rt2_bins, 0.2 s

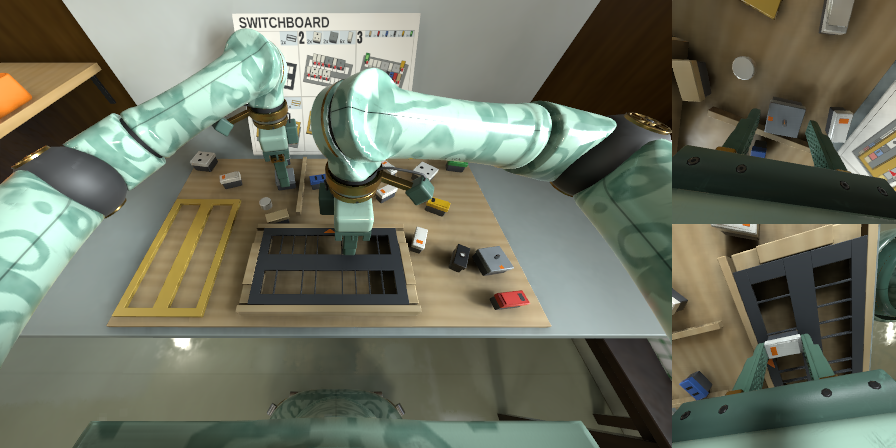R 426 -22 868, 0 0 -100, -100 1 0, 44. L 613 121 851, 0 0 -100, 98 20 0, 60. Base. Head 0 54. Camera 215 0 1199, 58 0 -81, 0 -100 0

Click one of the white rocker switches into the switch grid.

0 128 128 121 128 128 128 173 128 128 124 128 128 128 115 128 128 128 128 128
